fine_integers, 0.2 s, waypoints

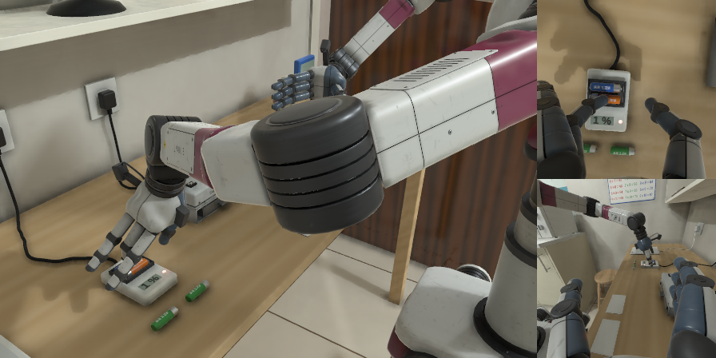R 535 20 950, -17 98 -7, 98 17 1, 126, tips 0 -75 145, 23 74 147, 0 74 147, -23 74 147. L 604 437 793, 36 1 -93, 0 -100 -1, 53, tips 0 36 145, 23 -101 131, 0 -34 146, -23 -102 130. Camera 65 875 1280, 49 -73 -47, -83 -56 0
53517,1951,94982,-11216,-13478,-10586,12610,0,-7529,14510,2303,7361,14675,0,7361,14675,-2303,7361,14675,60383,43671,79311,-30798,-21,-5758,5283,0,3627,14499,2303,-10061,13099,0,-3427,14606,-2303,-10154,13021

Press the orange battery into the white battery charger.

53537,1986,94981,-11216,-13484,-10579,12610,0,-7528,14510,2303,7360,14675,0,7360,14675,-2303,7360,14675,60298,43611,80510,-30858,-38,-5726,5898,0,4026,14499,2303,-10359,12802,0,-3927,14706,-2303,-10296,12883
